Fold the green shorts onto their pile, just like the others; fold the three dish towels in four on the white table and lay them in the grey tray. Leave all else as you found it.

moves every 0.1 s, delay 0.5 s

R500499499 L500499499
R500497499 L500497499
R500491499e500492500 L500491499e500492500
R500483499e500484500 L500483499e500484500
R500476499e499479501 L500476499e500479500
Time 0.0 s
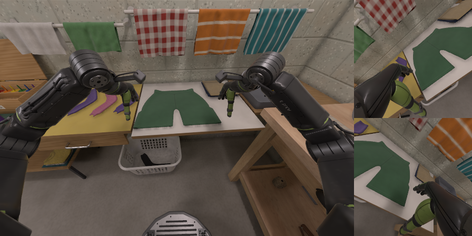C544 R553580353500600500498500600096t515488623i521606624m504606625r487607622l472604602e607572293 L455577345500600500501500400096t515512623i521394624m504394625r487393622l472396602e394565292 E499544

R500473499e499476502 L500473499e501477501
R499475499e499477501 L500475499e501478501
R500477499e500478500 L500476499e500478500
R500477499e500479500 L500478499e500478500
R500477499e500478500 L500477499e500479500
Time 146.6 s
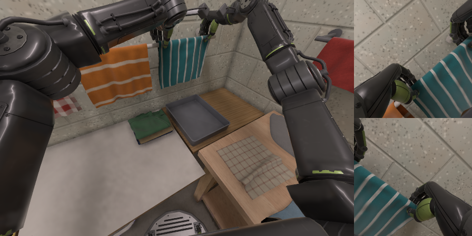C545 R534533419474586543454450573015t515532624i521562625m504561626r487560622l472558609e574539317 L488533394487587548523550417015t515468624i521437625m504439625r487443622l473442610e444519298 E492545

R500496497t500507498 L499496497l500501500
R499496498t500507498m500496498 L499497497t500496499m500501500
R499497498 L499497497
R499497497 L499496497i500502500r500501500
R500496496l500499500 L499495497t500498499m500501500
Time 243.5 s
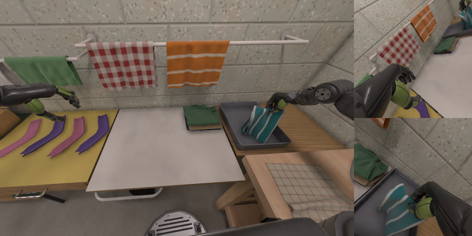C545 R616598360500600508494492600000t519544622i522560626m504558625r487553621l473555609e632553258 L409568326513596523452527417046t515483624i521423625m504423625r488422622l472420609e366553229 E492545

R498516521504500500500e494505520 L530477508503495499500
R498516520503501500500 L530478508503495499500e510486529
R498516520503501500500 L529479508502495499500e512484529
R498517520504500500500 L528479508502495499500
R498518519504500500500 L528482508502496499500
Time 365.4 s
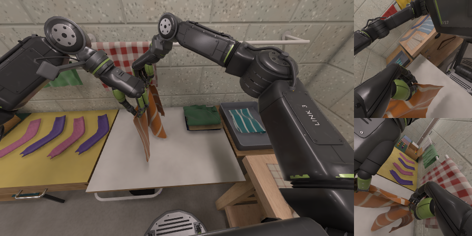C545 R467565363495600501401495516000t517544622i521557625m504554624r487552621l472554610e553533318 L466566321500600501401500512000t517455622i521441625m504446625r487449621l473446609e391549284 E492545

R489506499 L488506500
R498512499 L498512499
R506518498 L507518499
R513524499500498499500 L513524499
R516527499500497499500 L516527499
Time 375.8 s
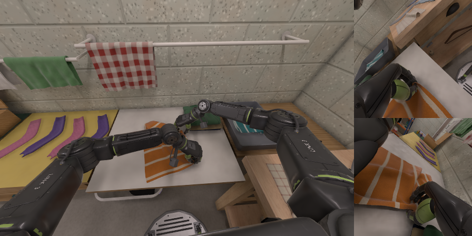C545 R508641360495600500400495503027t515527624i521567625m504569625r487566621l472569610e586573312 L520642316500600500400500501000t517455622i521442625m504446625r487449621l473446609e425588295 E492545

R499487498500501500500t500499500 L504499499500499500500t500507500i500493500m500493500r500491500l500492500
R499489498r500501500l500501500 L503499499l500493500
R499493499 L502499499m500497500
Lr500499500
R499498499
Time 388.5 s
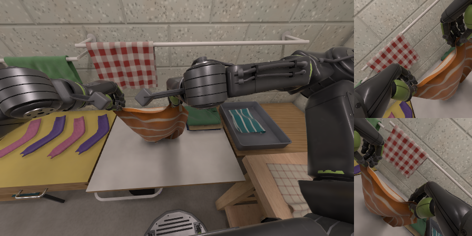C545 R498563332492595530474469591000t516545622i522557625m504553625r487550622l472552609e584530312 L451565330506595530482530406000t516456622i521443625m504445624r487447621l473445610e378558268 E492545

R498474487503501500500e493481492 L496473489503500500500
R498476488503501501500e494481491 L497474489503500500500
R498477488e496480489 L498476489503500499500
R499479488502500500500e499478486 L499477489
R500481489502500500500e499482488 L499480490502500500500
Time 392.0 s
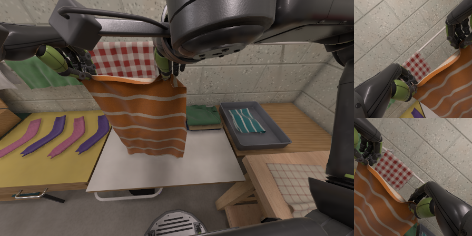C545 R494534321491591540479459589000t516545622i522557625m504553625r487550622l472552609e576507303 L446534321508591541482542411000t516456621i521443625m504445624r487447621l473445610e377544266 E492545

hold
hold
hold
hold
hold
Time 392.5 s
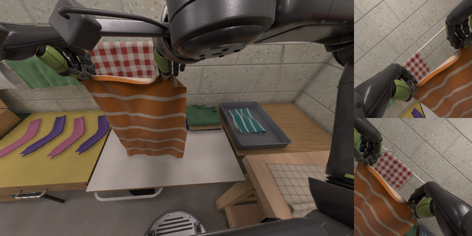C545 R494534321491591540479459589000t516545622i522557625m504553625r487550622l472552609e576507303 L446534321508591541482542411000t516456621i521443625m504445624r487447621l473445610e377544266 E492545

hold
hold
hold
hold
hold
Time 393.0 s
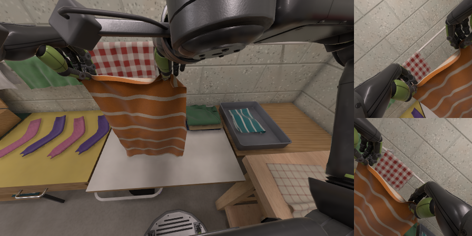C545 R494534321491591540479459589000t516545622i522557625m504553625r487550622l472552609e576507303 L446534321508591541482542411000t516456621i521443625m504445624r487447621l473445610e377544266 E492545

hold
hold
hold
R501497487500501501500e498491494 L502497488500501500500
R501496474e498480485 L502496476
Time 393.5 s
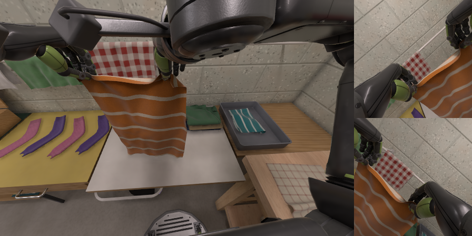C545 R494534321491591540479459589000t516545622i522557625m504553625r487550622l472552609e576507303 L446534321508591541482542411000t516456621i521443625m504445624r487447621l473445610e377544266 E492545

R501496468500500500500e496479484 L501496469500500500500
R501498473499500500500e498483485 L501498473498500500500
R501504500498500500500e504493492 L501503500
R501512530497500500500e509509505 L501512530497500500500
R502528555497500500500e511527520 L502529555497500501500
R501543565498500499500e509538528 L502544565497500501500
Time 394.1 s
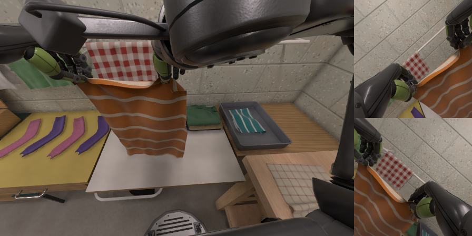C545 R494533314491591540480458589000t516545622i522557625m504553625r487550622l472552609e575503300 L447533314508591541481542411000t516456621i521443625m504445624r487447621l473445610e376544263 E492545

R501551559498500499500e506543529 L501551559498500501500
R501552546498500500500e504541524 L500551546499500500500
R501549538499500500500e504535518 L500548538499500500500
R501545536499499500500e502532514 L501545536499500501500
R501542536499500500500e500528512 L501543536499500501500
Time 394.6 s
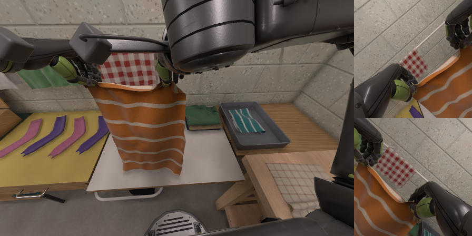C545 R494541326491593537480462590000t516545622i522557625m504553625r487550622l472552609e578504300 L447542326508593537481537409000t516456622i521443625m504445624r487447621l473445610e377547266 E492545

R501541536499500500500 L501541536499500501500
R500536533499500500500 L501536533499500500500
R501532529498500500500 L501531529499500500500
R501525523498500500500 L500525523499500501500e509508509
R501521517 L500520517498500501500
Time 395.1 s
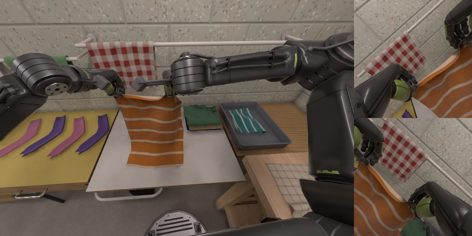C545 R494568350492594533479467592000t516545622i522557625m504553625r487550622l472552609e580524311 L447568350507594532480533408000t516456622i521443625m504445624r487447621l473445610e380561271 E492545

R500514512499500500500 L501513512
R500509508498500500500 L501510508499500500500
R500504504 L501504504499500500500
hold
hold
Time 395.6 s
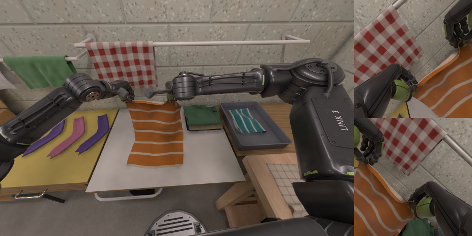C545 R494586365493596529479470593000t516545622i522557625m504553625r487550622l472552609e578536315 L447586365506596529480529407000t516456622i521443625m504445624r487447621l473445610e386569276 E492545

hold
hold
hold
R501498500 L499499500
hold
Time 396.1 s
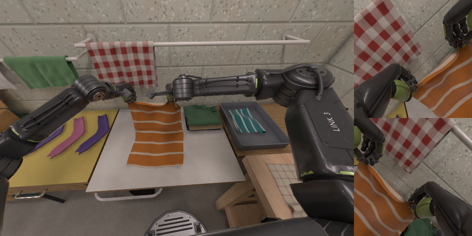C545 R494590368493596527479472594000t516545622i522557625m504553625r487550622l472552609e577539316 L447590368506596527479527406000t516456622i521443625m504445624r487447621l473445610e388570278 E492545

L500498500
hold
hold
hold
R501505496e499499500 L501505496
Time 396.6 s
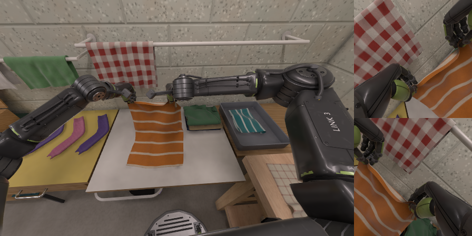C545 R494590369493596527479472594000t516545622i522557625m504553625r487550622l472552609e577539316 L446590369506596527479528406000t516456622i521443625m504445624r487447621l473445610e388570278 E492545

R501511493500500499500e499503501 L501511492500499501500
R501514490e501506501 L500514490
R501514489 L500514489
R502515487 L500515487
R501514485500499500500 L500513485
R501513483 L500513483
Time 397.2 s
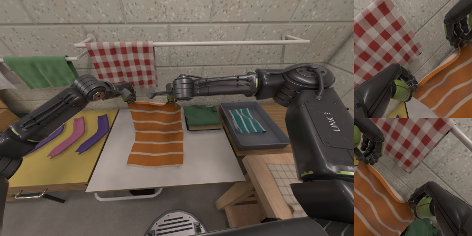C545 R494590368493596527479472594000t516545622i522557625m504553625r487550622l472552609e577539316 L446590368506596527480528406000t516456622i521443625m504445624r487447621l473445610e388571278 E492545

R502512481 L500513481
R501513478 L500513479
R501513477e497505501 L499513478
R501513477 L499513478e491503484
R501514477 L500514478e492502484
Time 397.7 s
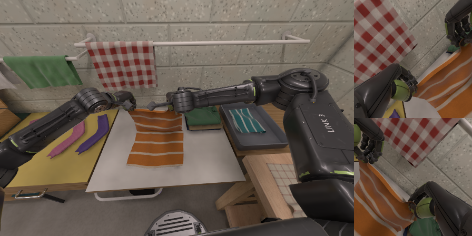C545 R494599362494596527478472594000t516545622i522557625m504553625r487550622l472552609e577543317 L446598363505596527480527406000t516456622i521443625m504445624r487447621l473445610e385574273 E492545

R501514478 L500514478
R502517477 L500517478500500500500
R502516478500501500500 L500515479
R501516478 L500515478
R501516478500501499500 L499516479
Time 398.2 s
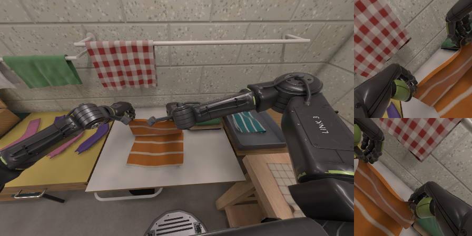C545 R494605352494596527478472593000t516545622i522557625m504553625r487550622l472552609e577546318 L446606352505596527480527406000t516456622i521443625m504445624r487447621l473445610e381577265 E492545

R502516479 L499516479
R501516479 L500516480
R502517480e491513501 L500515480
R502516481e490511501 L500515481
R501515482 L500515482
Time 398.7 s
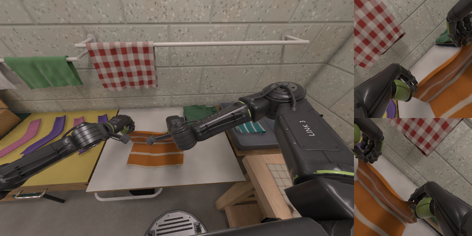C545 R494615340494596527479472594000t516545622i522557625m504553625r487550622l472552609e574553319 L445615341506596527480528406000t516456622i521443625m504445624r487447621l473445610e377580257 E492545

R501515482 L500515483501500500500
R502514483 L500514484
R502513485501501500500 L500513485
R501512486 L500512486
R501512487 L500511487
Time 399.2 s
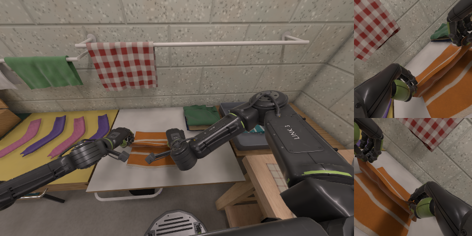C545 R494624330495596527479472594000t516545622i522557625m504553625r487550622l472552609e569560320 L445624330506596527480528406000t516456622i521443625m504445624r487447621l473445610e375582248 E492545

R502510489 L500510489501500501500
R501506493501500501500 L500506493
Re497501500
R502499500500500500500 L500499500
hold
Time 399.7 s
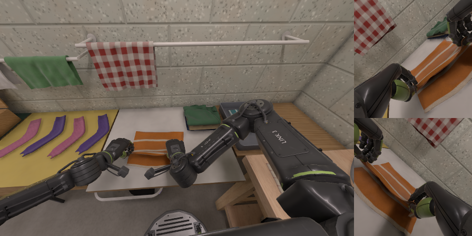C545 R494631322495596528480471594000t516545622i522557625m504553625r487550622l472552609e565568320 L445631323506596528480529406000t516456622i521443625m504445624r487447621l473445610e374584242 E492545

hold
R501500497 L501500497
R500501493 L501501494
R500501492 L500502492
R500501493 L501502493
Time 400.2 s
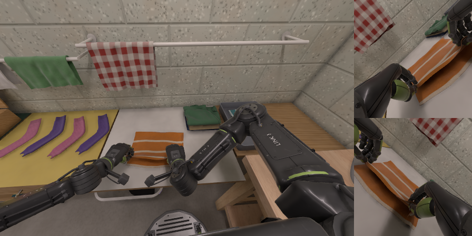C545 R494635318494596529480470593000t516545622i522557625m504553625r487550622l472552609e563571319 L445635319506596529480529406000t516456622i521443625m504445624r487447621l473445610e374585240 E492545

R500501495 L501503494500500499500
R501502496 L501504496
R501502497 L501504497
R501503498 L501505497e501500501
R502503498 L501505497e501500501
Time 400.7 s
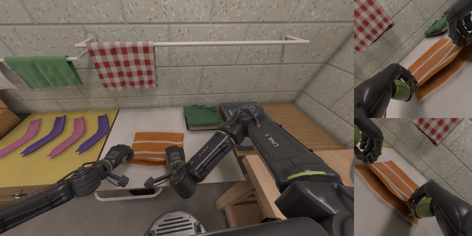C545 R494635316494596529480471594000t516545622i522557625m504553625r487550622l472552609e562572319 L445635317506596529480529406000t516456622i521443625m504445624r487447621l473445610e374585238 E492545

R502502498 L501504498t501490496e500501499
R503502497t500508497i499491497m500498499r500501500l500502500 L501503496t501492497i499508497e501501499
R504501496t499496500i499499499m500504500r500508500l500507500 L501501495t501493498i499507498m501501500
R506501495t499488502i499504500m500508501l500510500 L500500494t500497499i499505498m501500500r500498500l499498500
R507501494t499487502m500508501r500510500l500509500 L500500494t499507502i500498500m500495501r500493500l500494500
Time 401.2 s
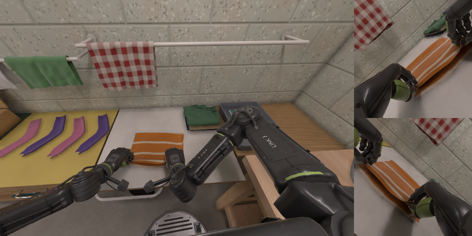C545 R493636315494596529480471594000t516545622i522557625m504553625r487550622l472552609e561574319 L445638315507596529481529406000t516456622i521443625m504445624r487447621l473445610e374585237 E492545

R507501493t499484502i500510501m500510501r500508500l500510500 L501499493t499516502i500491500m500489501r500487500l500491500
R507500493t500492501i500505500m500505500r500507500l500506500 L501499493t499514502i500494500m500493501r500491500l500494500
R506500495t500492500i500508500m500508500r500509500l500509500e501499500 L501500495t500515501i500489500m500490500r500491500l500492500
R505499496t500497500i500504500m500504500r500506500l500504500e501498501 L501499496t500506500i500495500m500496500l500492500
R504496497t500495500i500505500m500505500r500506500l500506500e502496502 L501496497t500507500i500494500m500494500r500493500l500491500
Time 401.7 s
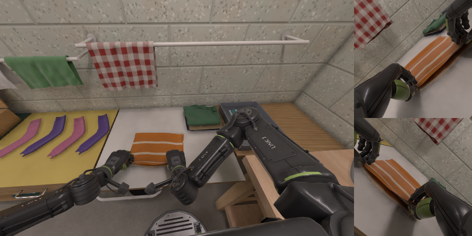C545 R495638313494596529480471594002t516541623i521558625m504557625r487556622l472559609e561576318 L445640313506596529481529406000t516456622i521442625m504444624r487447621l473445609e374585236 E492545

R504493498499499500500t500496500i500504500m500504500r500504500 L501492498499500501500i500496500m500496500r500495500l500492500
R504487499497499499500l500503500 L501485499497501501500t500504500m500496500r500496500
R503482499496498499500t500498500i500502500r500502500l500502500 L500481499496502501500t500503500i500498500
R502477499495498499500 L500477499495502501500r500499500
R502477499495498499500e509480503 L501477499495502501500i500499500r500499500
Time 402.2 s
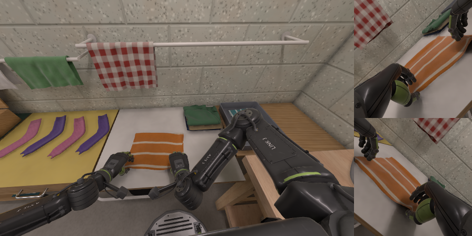C545 R498639311494596529480471594029t515525624i521569625m504569626r487569622l473571610e562576318 L445640311506596529481529406028t515474624i521432625m504432625r487432621l473432610e373584234 E492545

R502485500 L501484500497501501500
hold
hold
R501499499
hold
